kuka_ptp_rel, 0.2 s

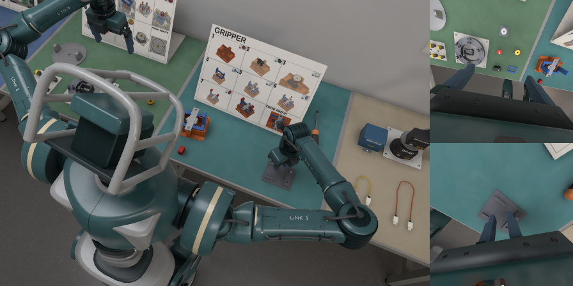R joints 112 73 -123 117 -89 76 -9, 381 -338 52, -1 0 -100, 78 -62 -1, 24. L joints 117 56 -92 94 -72 109 -138, 445 302 282, -1 0 -100, 1 -100 0, 110. Torso joints 329. Base. Camera -153 -279 1040, 46 16 -87, 40 -92 4

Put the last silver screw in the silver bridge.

R: PTP_REL {A1 -3.78, A2 2.86, A3 3.93, A4 -3.52, A5 -1.08, A6 1.19, A7 -16.07}
L: PTP_REL {A1 -0.08, A2 0.09, A3 -0.04, A4 0.01, A5 -0.06, A6 -0.09, A7 -0.10}
